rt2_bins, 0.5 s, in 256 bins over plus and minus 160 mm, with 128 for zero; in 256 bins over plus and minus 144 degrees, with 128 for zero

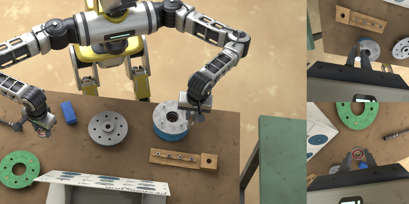R 363 -344 933, 0 -1 -100, -72 -69 0, 39. L 470 169 989, 0 0 -100, -39 -92 0, 16. Base. Camera 1249 -288 2466, -50 20 -84, 28 96 6

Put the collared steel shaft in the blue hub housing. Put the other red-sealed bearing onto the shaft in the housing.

0 126 204 138 128 128 138 188 74 105 122 128 128 128 255 128 128 128
